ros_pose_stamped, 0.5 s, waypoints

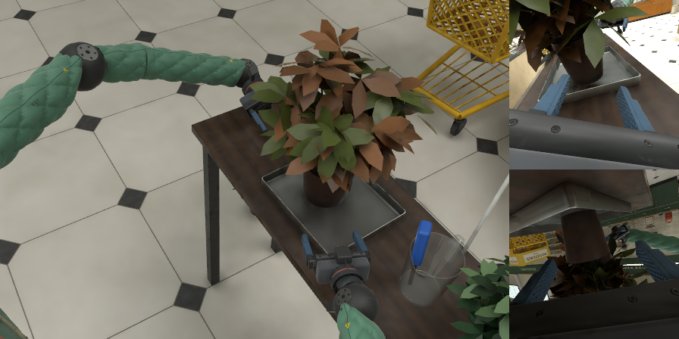R 842 -25 97, 41 87 -27, -91 43 0, 110. L 951 373 97, -8 -99 -10, -90 12 -42, 66. Camera 281 -506 1108, 38 55 -74, 85 -52 5
right_pose: {position: {x: 0.8424, y: -0.0246, z: 0.0967}, orientation: {x: -0.428, y: 0.672, z: 0.324, w: 0.510}}
right_gripper: {position: 0.1100}
left_pose: {position: {x: 0.9512, y: 0.3728, z: 0.0966}, orientation: {x: 0.374, y: -0.642, z: 0.548, w: 0.385}}
left_gripper: {position: 0.0664}

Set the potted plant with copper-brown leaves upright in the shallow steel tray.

right_pose: {position: {x: 0.8406, y: -0.0251, z: 0.0992}, orientation: {x: -0.427, y: 0.673, z: 0.324, w: 0.510}}
left_pose: {position: {x: 0.9509, y: 0.3730, z: 0.0965}, orientation: {x: 0.374, y: -0.642, z: 0.548, w: 0.385}}
